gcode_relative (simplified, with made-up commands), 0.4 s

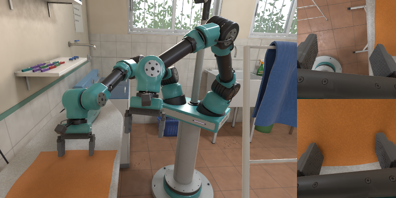R 892 -51 899, 29 26 -92, 67 -74 0, 94. L 785 173 1025, 33 18 -93, 42 -91 -3, 94. Camera 1158 467 1308, -75 -56 -35, -61 79 3

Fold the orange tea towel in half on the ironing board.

T1 G91 G1 X-31.3 Y4.2 Z0.8 A0.5 B-1.0 C-2.2 S94.0
T2 G91 G1 X0.0 Y-0.1 Z0.0
